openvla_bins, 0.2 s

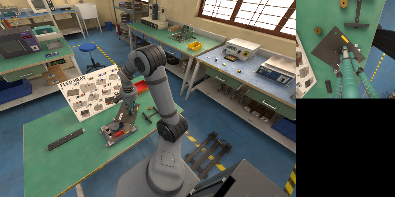R -113 86 826, 0 70 71, 99 11 -11, 22. Base. Camera 763, 0 -69 -72

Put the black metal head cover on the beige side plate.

107 148 106 130 169 170 20 128 128 128
